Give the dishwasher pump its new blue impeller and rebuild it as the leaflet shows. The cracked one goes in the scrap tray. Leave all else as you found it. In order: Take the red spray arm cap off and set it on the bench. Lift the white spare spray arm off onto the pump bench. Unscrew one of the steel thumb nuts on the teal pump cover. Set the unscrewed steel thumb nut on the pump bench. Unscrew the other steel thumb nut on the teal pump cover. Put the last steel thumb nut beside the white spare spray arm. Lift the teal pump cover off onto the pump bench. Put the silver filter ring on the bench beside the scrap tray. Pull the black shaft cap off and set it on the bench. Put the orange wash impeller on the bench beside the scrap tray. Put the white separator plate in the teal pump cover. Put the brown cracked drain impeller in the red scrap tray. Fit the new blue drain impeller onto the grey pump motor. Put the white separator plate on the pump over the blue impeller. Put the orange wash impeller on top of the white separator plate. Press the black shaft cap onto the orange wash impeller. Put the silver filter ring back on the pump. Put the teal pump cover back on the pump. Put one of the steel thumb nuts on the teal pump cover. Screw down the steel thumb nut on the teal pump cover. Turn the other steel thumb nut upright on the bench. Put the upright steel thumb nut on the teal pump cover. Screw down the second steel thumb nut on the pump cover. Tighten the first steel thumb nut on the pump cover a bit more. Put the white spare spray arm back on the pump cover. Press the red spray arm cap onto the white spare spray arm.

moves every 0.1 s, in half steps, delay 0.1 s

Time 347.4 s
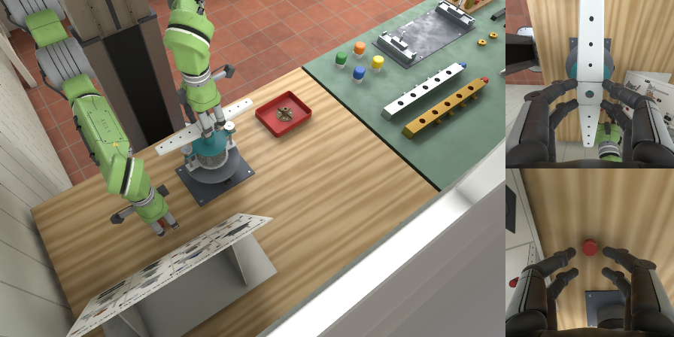C559 R438718341508600505442500581039t519472647i518527647m482527647r482473647e392638402 L468667382499600500557500418034t518525646i518475646m482475646r482525646e455625455

R499510504499500502500 L499508504
L499506504
R499498502 L501502503
L501500503
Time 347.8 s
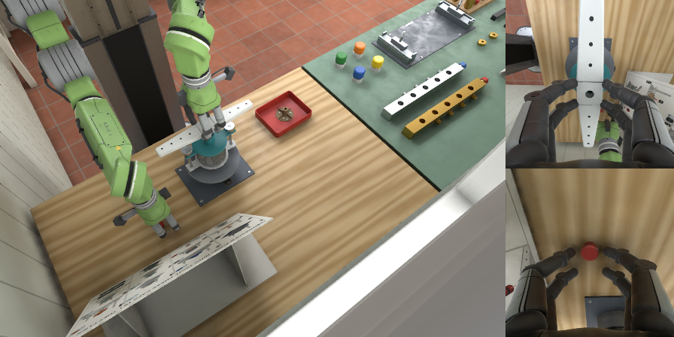C559 R438720341507600505442500581039t519472647i518527647m482527647r482473647e392639402 L468668382499600500557500418034t518525646i518475646m482475646r482525646e455626455

hold
hold
R501498503 L501508503
L501516503
L501522503
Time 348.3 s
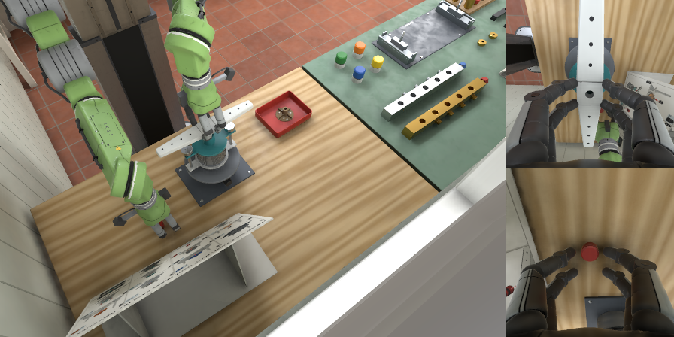C559 R438720341507600505442500581039t519472647i518527647m482527647r482473647e392639401 L468669382499600500557500418034t518525646i518475646m482475646r482525646e455627455

L501520503
L499512504
hold
hold
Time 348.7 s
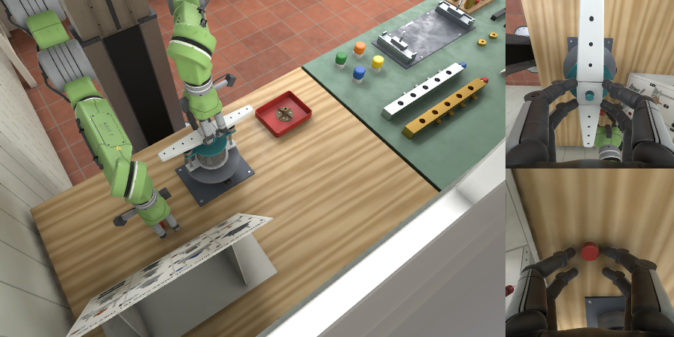C559 R438720341507600505442500581039t519472647i518527647m482527647r482473647e393639401 L468673382499600500557500418034t518525646i518475646m482475646r482525646e455629456

Rt500506500i500494500m500494500r500506500 L499500502t500490497i500513496m500513496r500486496
R499498504t500511500i500489500m500489500r500512500 L499502502t500499500i500501500m500501500r500499500
Rt500512500i500488500m500488500r500512500 Lt500501500i500499500m500499500r500501500
Rt500503499i500496499m500496499r500505498 L501500503t500502500i500499500m500499500r500502500
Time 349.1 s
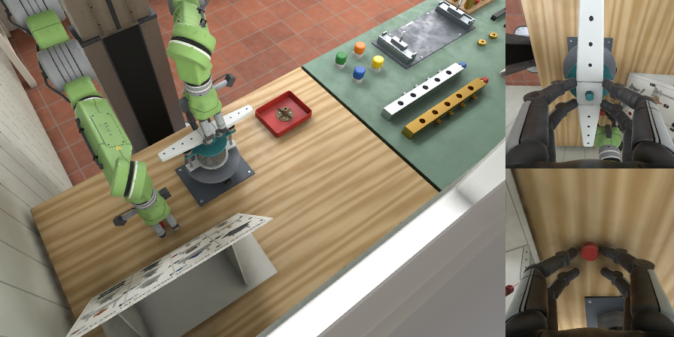C559 R438720341507600505442500581029t519478647i518523647m482523647r482477647e392639402 L468673382499600500557500418035t518525646i518474646m482474646r482525646e455629456

Rt500505498i500492497m500493497r500508497 L501498503t500502500i500499500m500499500r500502500
Rt500508496i500486494m500490495r500510495 L501490503t500502500i500498500m500498500r500502500
Rt500509497i500487495m500490496r500510496 L501468503t500508500i500492500m500492500r500508500
Rt500510497i500487496m500493498r500507498 L505444506t500508500i500492500m500492500
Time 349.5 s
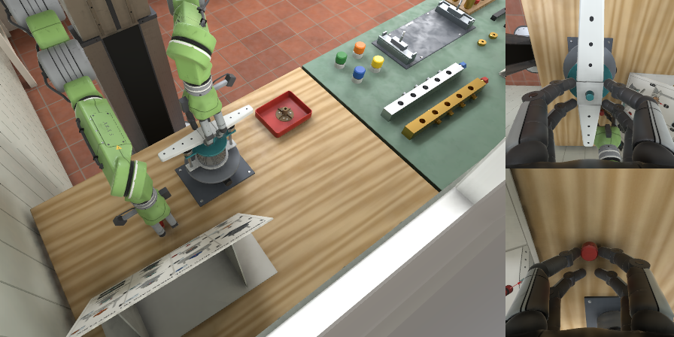C559 R438720341507600505442500581021t519481646i518518646m482511643r482490643e392639402 L468672382499600500557500418041t518528647i518471646m482471646r482528646e455628455

L522440520
R499492504 L544452538r500503500
R499466504 L564472554e520474534
R502434504 L578490564
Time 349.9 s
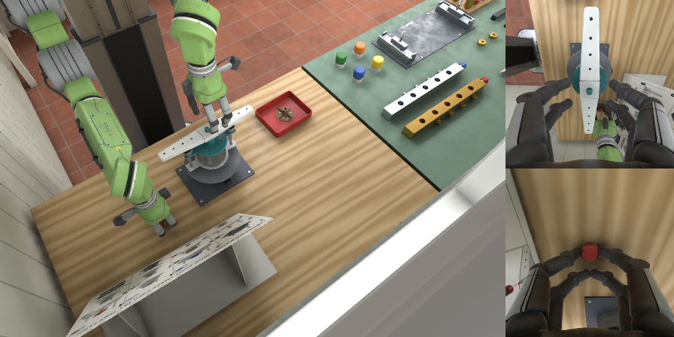C559 R438719341507600505442500581021t519482646i518519646m482508643r482494643e392638402 L474661387499600499557499418055t518536647i518464646m482464646r482535646e458621460

R502408504 L581500566
R501394506 L581500566
R499388504 L579500565501500498500e522510528
R501388506e502450497 L579500562e523512523
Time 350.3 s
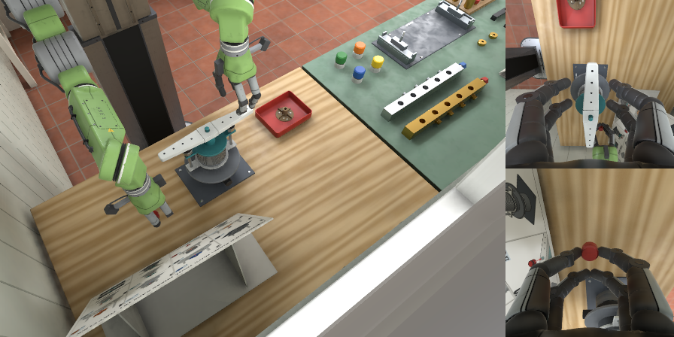C559 R438699342507600504442501581021t519482646i518519646m482508643r482494643e391632404 L492661401499600499557500418056t518536647i518464646m482464646r482535646e462622468

R503388507e506444495 L574502559e522508520
R506388509e507444493 L567502554e520506516
R515392517e511446495 L554506545e516508511
R526402530 L539506535
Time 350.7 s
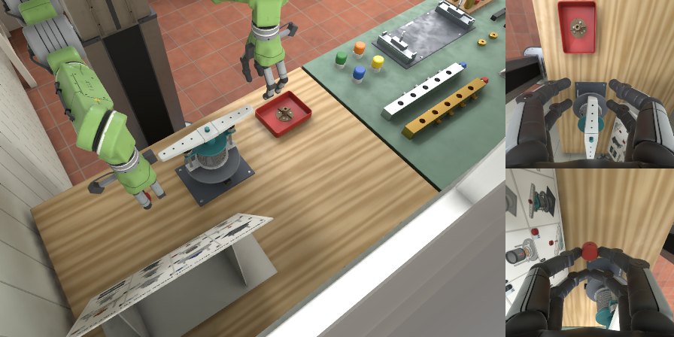C559 R439676343507600504442501581020t519482646i518519646m482508643r482494643e392621405 L507661413499600499557500418056t518536647i518464646m482464646r482535646e466624473

R543434554 L520504521
R560466575 L506500509
R567486586503500499500
R568494588
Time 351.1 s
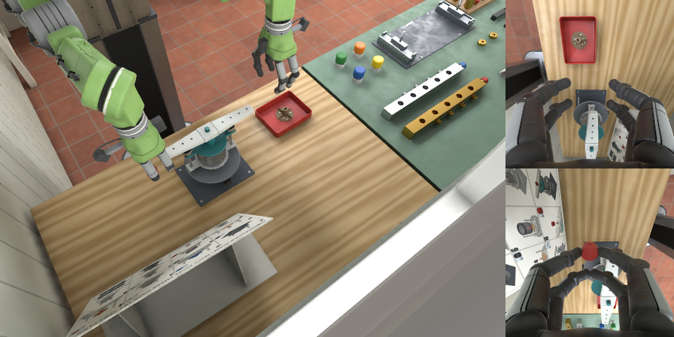C559 R449664355507600504442501581020t519482646i518519646m482508643r482494643e395618411 L511662416500600499557500418056t518536647i518464646m482464646r482535646e467624474

R568498588
R567498586
R563498581
R558500574
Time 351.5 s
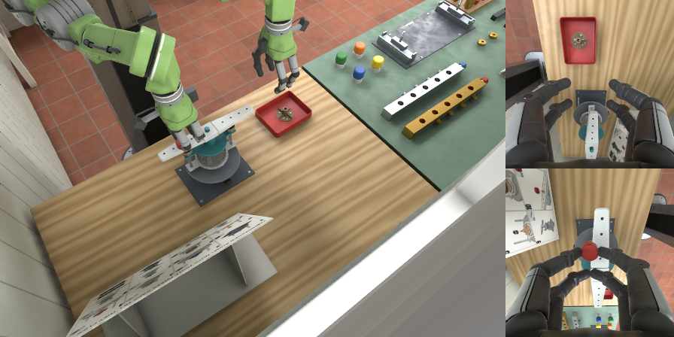C559 R464664373507600504442500581020t519482646i518519646m482508643r482494643e400620417 L511662416500600500557500418056t518536647i518464646m482464646r482535646e467624474

R548502560
R532504544
R515504525
hold
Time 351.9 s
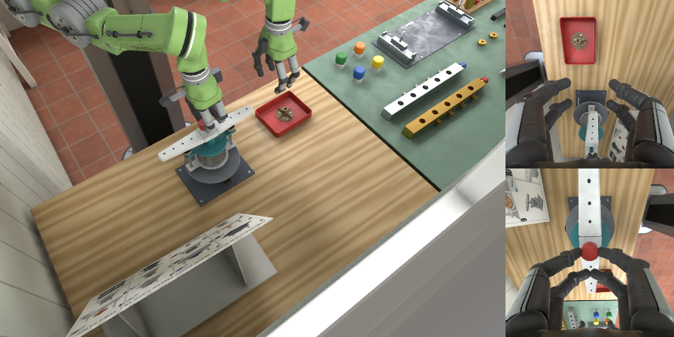C559 R473665385507600505442500581020t519482646i518519646m482508643r482494643e404621420 L511662416500600500557500418056t518536647i518464646m482464646r482535646e467624474

hold
hold
R497498501
hold
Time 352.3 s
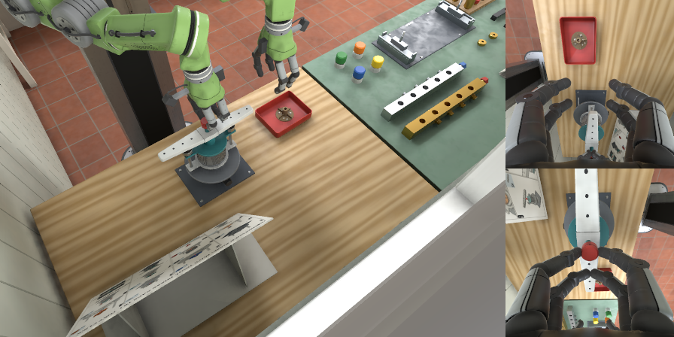C559 R473665385507600505442500581020t519482646i518519646m482508643r482494643e404622420 L511662416500600500557500418056t518536647i518464646m482464646r482535646e467624474

R497498501 L497498501
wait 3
R498502499499500502500
R500506500498500503500
R500508500
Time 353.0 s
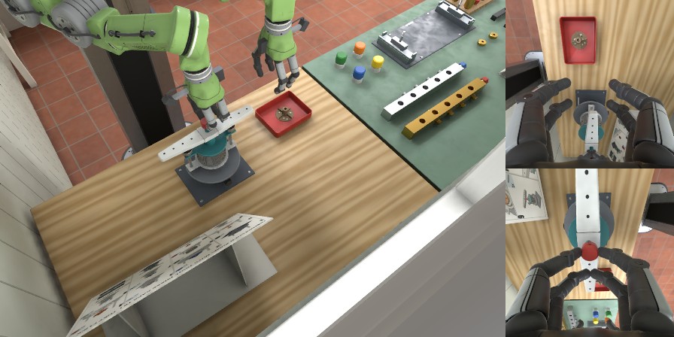C559 R473665385506600505442500581020t519482646i518519646m482508643r482494643e404621420 L511662416500600500557500418056t518536647i518464646m482464646r482535646e467624474

R500508500
R499508502
R496506502
R496506502
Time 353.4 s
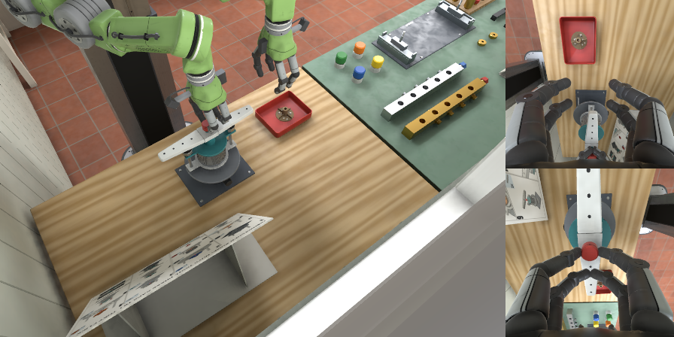C559 R474667385506600504442500581020t519482646i518519646m482508643r482494643e404622420 L511662416500600500557500418056t518536647i518464646m482464646r482535646e467624474

R497506501
R499506502
R499506502
hold
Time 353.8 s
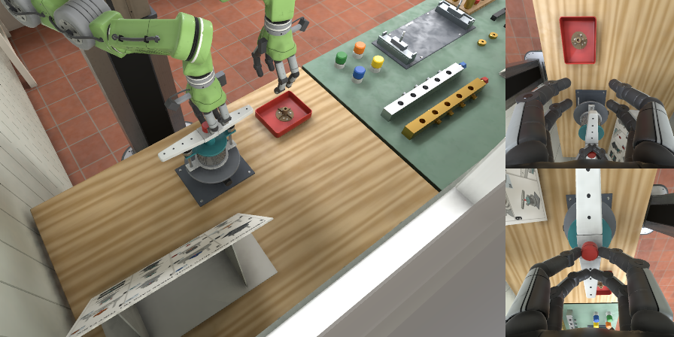C559 R473668385506600504442500581020t519482646i518519646m482508643r482494643e404623420 L511662416500600500557500418056t518536647i518464646m482464646r482535646e467624474

hold
hold
Rt500504499i500493498m500499500r500501500
R499500502t500501500i500499500m500499500r500501500
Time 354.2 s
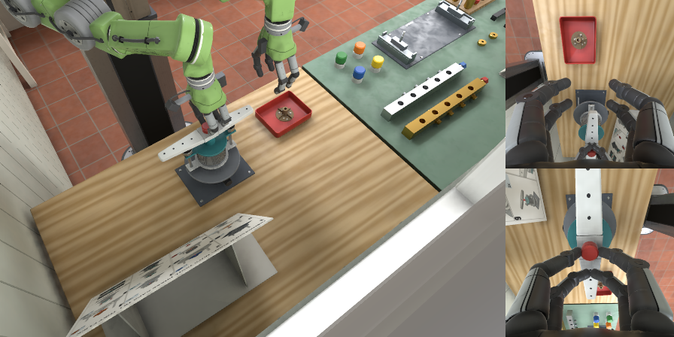C559 R473669384506600504442500581021t519482646i518519646m482508643r482494643e404623420 L511662416500600500557500418056t518536647i518464646m482464646r482535646e467624474

Rt500499500i500501500m500501500r500499500
Rt500498500i500502500m500502500r500498500
R497498501t500498500i500502500m500503500r500497500
R497496501t500497500i500503500m500503500r500497500
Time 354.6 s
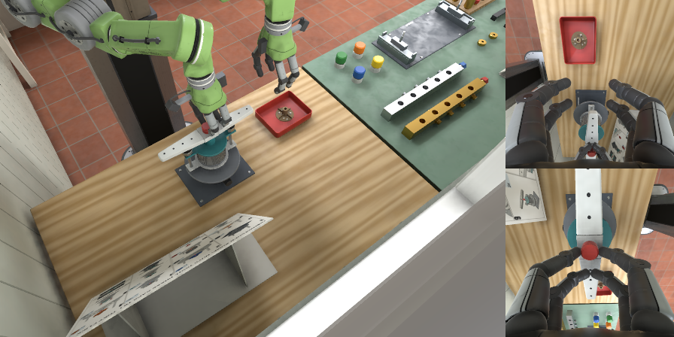C559 R474669385506600504442500581025t519480647i518521647m482509643r482492643e404623420 L511662416500600500557500418056t518536647i518464646m482464646r482535646e467624474

R496494502t500492500i500508500m500513502r500486502
R496490502t500494500i500506500m500514503r500484503
R498474499t500496500m500513503r500486503
R502460494m500508502r500492502
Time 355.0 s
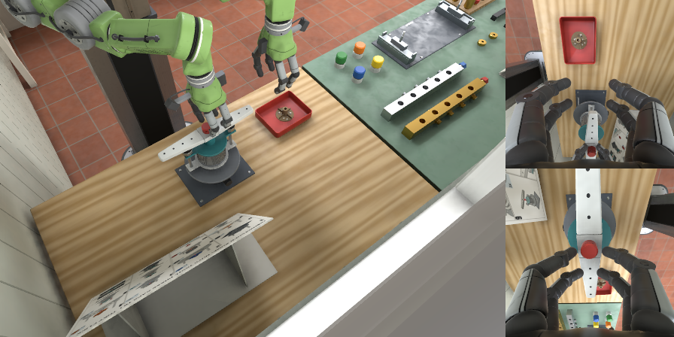C559 R474666385506600504442500581038t519473647i518527647m482523646r482477646e404622420 L511662416500600500557500418056t518536647i518464646m482464646r482535646e467624474

R511468481r500496501
R518488471r500497500
R515500474m500502500
R507504486m500501500
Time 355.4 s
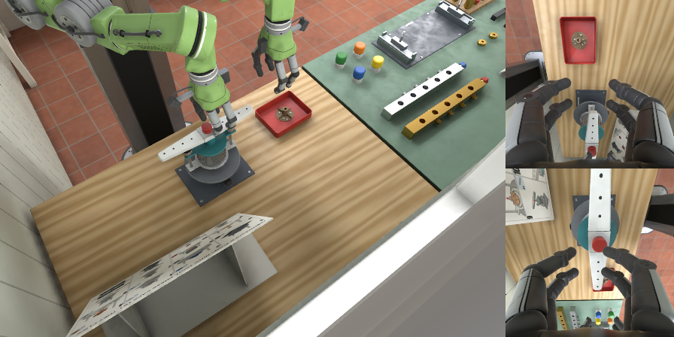C559 R477663380506600504442500581038t519473647i518527647m482527647r482473647e409618416 L511662416500600499557500418056t518536647i518464646m482464646r482535646e467624474

R501510496
R497512501
R495516504
R495514504e496504502
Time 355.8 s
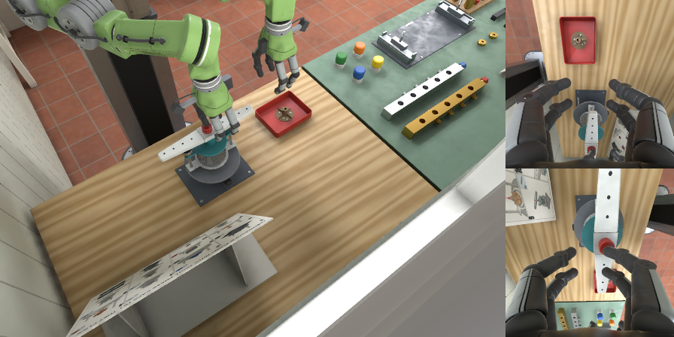C559 R477665379506600504442500581038t519473647i518527646m482527647r482472646e409620416 L511662416500600499557500418056t518536647i518464646m482464646r482535646e467624474

R495518504 L497500501
R498520503
R498520503i500503502
hold
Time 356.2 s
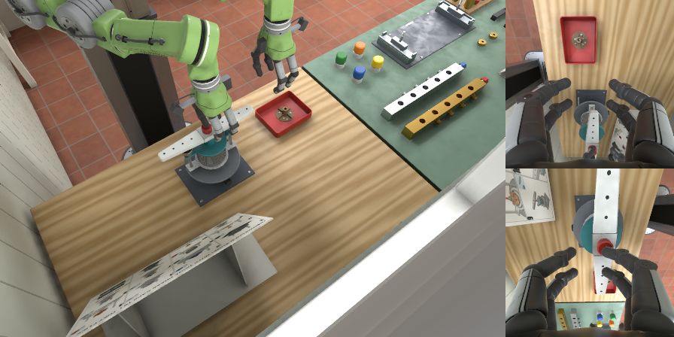C559 R477666379506600504442500581036t519473647i518525644m482527647r482472646e409619416 L510662416500600499557500418056t518536647i518464646m482464646r482535646e467624473

Ri500504504
R498516499i500505504
R499500497
R499486497i500505504
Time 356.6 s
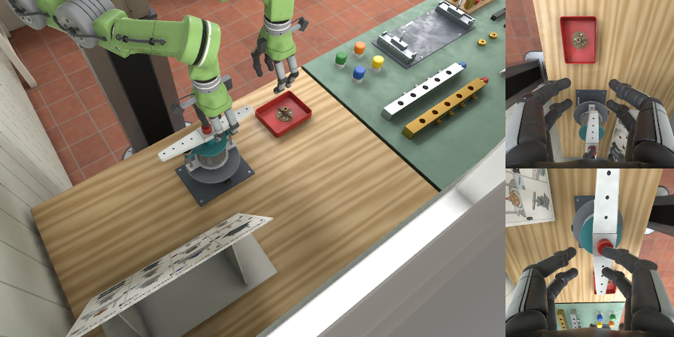C559 R477666379505600504442499581037t519473647i518526646m482527647r482472646e409619416 L510662416500600499557500418056t518536647i518464646m482464646r482535646e467624473

R498486499i500505503
Ri500501501
Ri500498499
Ri500497498
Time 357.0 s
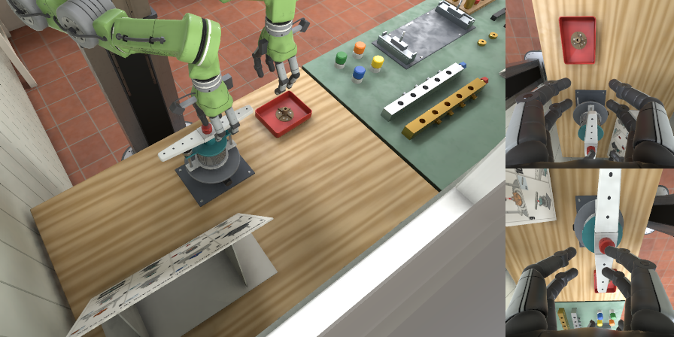C559 R477664379506600504442500581041t519473647i518530648m482527647r482472646e409618416 L511662416500600500557500418056t518536647i518464646m482464646r482535646e467624474

hold
hold
R471494485t500502500i500497500m500498500r500502500
R440490471499500502500t500505498i500492498m500492498r500507498
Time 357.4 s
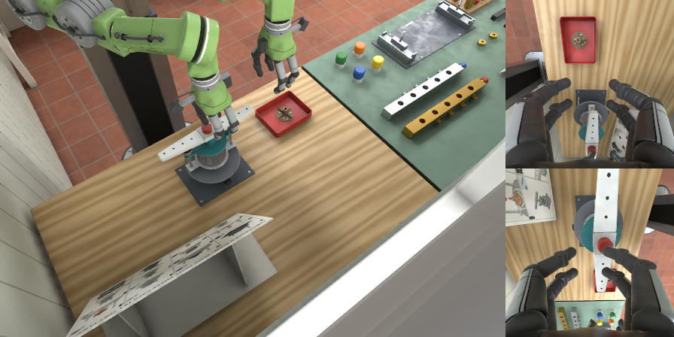C559 R475663378506600504442500581038t519473647i518527647m482527647r482473646e407618416 L511662416500600499557500418056t518536647i518464646m482464646r482535646e467624474

R414492460498500503500t500501500i500498500m500498500r500501500
R400496455498500503500r500500501
R394498453498500503500t500499501e451508497
R395498454497500505500e455514498
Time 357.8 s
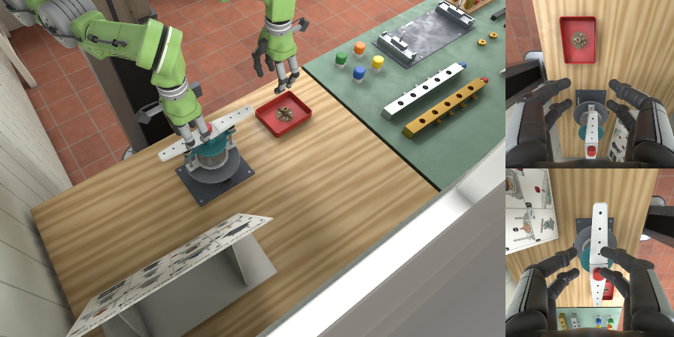C559 R456662368505600502442501581034t519475647i518524646m482524647r482474647e396619416 L510662416500600499557500418056t518536647i518464646m482464646r482535646e467624474

R398498454498500506500e459514496
R398496454498500506500
R404496456498500506500
R411496460
